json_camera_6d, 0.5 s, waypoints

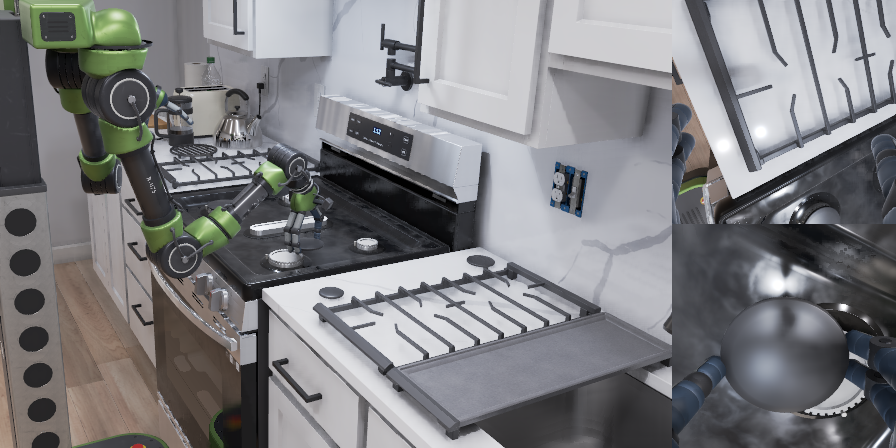R -77 45 1931, 1 95 30, -54 26 -80, 84, tips 0 -51 145, 12 51 147, -12 50 146. L -543 -308 2434, 27 73 62, 94 -33 -2, 126, tips 0 75 145, 12 -74 147, -12 -74 147. Base. Camera 725, 3 -94 -34
{"right": {"position": [-0.077, 0.045, 1.931], "rotation": [0.843, 0.155, -0.514, -0.537, 0.259, -0.803], "gripper": 0.084, "thumb": [0.000, -0.051, 0.145], "index": [0.012, 0.051, 0.147], "middle": [-0.012, 0.050, 0.146]}, "left": {"position": [-0.543, -0.308, 2.434], "rotation": [-0.190, -0.592, 0.783, 0.943, -0.332, -0.022], "gripper": 0.126, "thumb": [0.000, 0.075, 0.145], "index": [0.012, -0.074, 0.147], "middle": [-0.012, -0.074, 0.147]}, "base": [0.000, 0.000, 0.000]}

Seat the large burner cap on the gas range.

{"right": {"position": [-0.126, 0.061, 1.923], "rotation": [0.883, 0.187, -0.431, -0.468, 0.283, -0.837], "gripper": 0.069, "thumb": [0.000, -0.036, 0.145], "index": [0.012, 0.036, 0.146], "middle": [-0.012, 0.039, 0.146]}, "left": {"position": [-0.543, -0.308, 2.435], "rotation": [-0.190, -0.593, 0.783, 0.943, -0.332, -0.022], "gripper": 0.126, "thumb": [0.000, 0.075, 0.145], "index": [0.012, -0.074, 0.147], "middle": [-0.012, -0.074, 0.147]}, "base": [0.000, 0.000, 0.000]}
